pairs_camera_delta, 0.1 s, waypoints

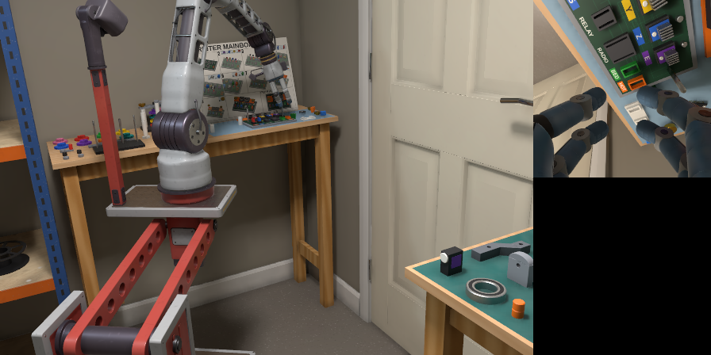R 64 -289 1908, 36 86 35, -3 -37 93, 27, tips 18 -22 147, 18 22 147, -18 21 147, -18 -22 147. Base. Camera 1272, -6 -95 -32

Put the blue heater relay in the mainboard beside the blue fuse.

position x=+32 y=-5 z=+9 rotation rx=+10.0 ry=+31.9 rz=+13.1 grip=-1 thumb thumb_x=+0 thumb_y=+0 thumb_z=+0 index index_x=+0 index_y=+0 index_z=+0 middle middle_x=+0 middle_y=-1 middle_z=+0 ring ring_x=+0 ring_y=+0 ring_z=+0 | base forward=+0 left=+0 turn_left=+0.0
